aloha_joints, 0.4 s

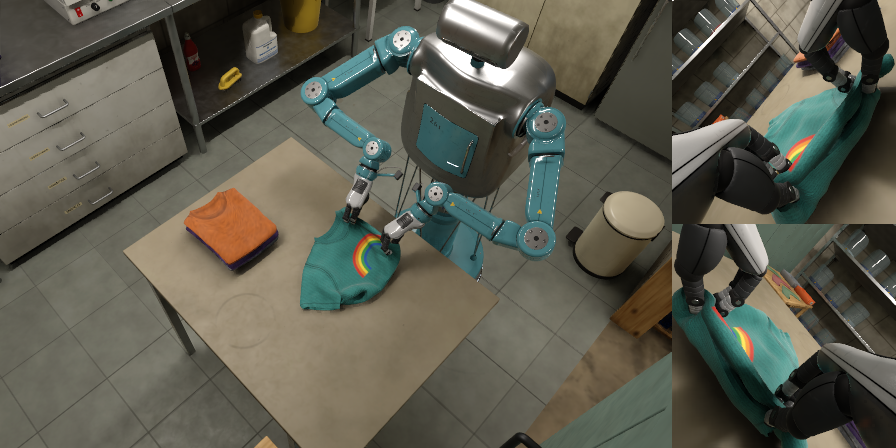R joints 66 34 -87 123 13 -81 76, 464 -68 58, 18 0 -98, 96 24 17, 1, tips 16 38 125, 21 55 126, 5 55 125. L joints 68 37 -89 124 15 -77 76, 463 80 58, 17 0 -98, -95 27 -17, 0, tips 13 -41 124, 22 -54 125, 3 -54 126. Torso joints 284. Base. Camera 1205 533 1381, -43 -39 -82, -70 72 2
[1.192, 0.647, -1.561, 2.163, 0.253, -1.352, 1.326, 0.00, 0.013, -0.041, 0.124, 0.022, -0.054, 0.125, 0.003, -0.054, 0.126, 1.144, 0.592, -1.516, 2.144, 0.224, -1.421, 1.327, 0.01, 0.016, 0.038, 0.125, 0.021, 0.055, 0.126, 0.005, 0.055, 0.125, 0.284, 0.000, 0.000, 0.000]

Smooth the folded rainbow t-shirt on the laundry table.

[1.146, 0.649, -1.578, 2.202, 0.235, -1.390, 1.344, 0.00, 0.019, -0.072, 0.108, 0.019, -0.035, 0.116, 0.005, -0.043, 0.120, 1.100, 0.603, -1.531, 2.185, 0.217, -1.444, 1.341, 0.00, 0.019, 0.071, 0.109, 0.019, 0.031, 0.115, 0.005, 0.043, 0.120, 0.284, 0.000, 0.000, 0.000]
